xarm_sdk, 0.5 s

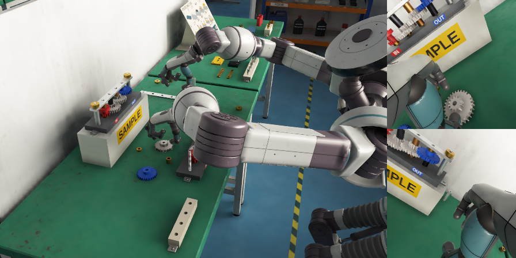R 848 -122 155, 7 0 -100, 100 6 7, 34, tips 24 21 138, 23 96 140, 9 54 92. L 808 107 33, 5 1 -100, -100 -5 -5, 33, tips 24 -21 139, 23 -95 140, 8 -54 93. Base. Camera 266 1194 877, 30 -78 -55, -93 -36 0
right.set_servo_cartesian([847.8, -122.2, 154.8, 175.8, 0.2, 93.4])
right.set_gripper_position(240)
right.move_thumb(23.6, 21.1, 138.0)
right.move_index(23.4, 95.7, 140.2)
right.move_middle(8.7, 54.4, 92.5)
left.set_servo_cartesian([807.6, 107.4, 33.1, -177.0, 0.2, -86.9])
left.set_gripper_position(236)
left.move_thumb(23.6, -21.3, 138.7)
left.move_index(23.4, -95.1, 139.9)
left.move_middle(8.4, -54.5, 92.9)
base.move(0.0, 0.0, 0.0)

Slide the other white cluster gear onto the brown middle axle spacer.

right.set_servo_cartesian([847.7, -122.1, 154.8, 175.9, 0.2, 93.5])
right.set_gripper_position(243)
right.move_thumb(23.5, 21.0, 137.9)
right.move_index(23.7, 95.9, 139.8)
right.move_middle(8.8, 54.4, 91.8)
left.set_servo_cartesian([807.7, 107.5, 10.8, -177.0, 0.2, -86.9])
left.set_gripper_position(164)
left.move_thumb(23.7, -26.4, 133.5)
left.move_index(25.6, -85.5, 135.3)
left.move_middle(8.4, -54.7, 92.6)
base.move(0.0, 0.1, 0.0)
